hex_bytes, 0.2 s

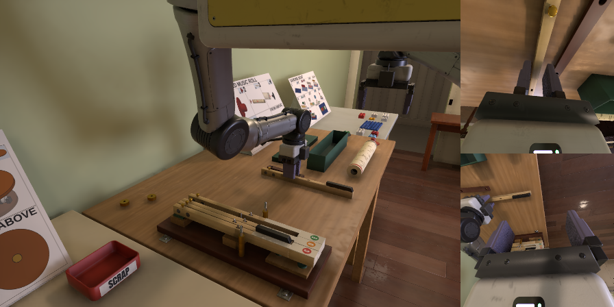R 397 184 777, 0 100 0, 84 0 -54, 94. L 191 421 879, 0 100 0, 58 0 82, 24. Camera 455, -1 37 93, 100 1 0

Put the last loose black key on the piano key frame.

8008008008008008000007FF801849800800800BE9
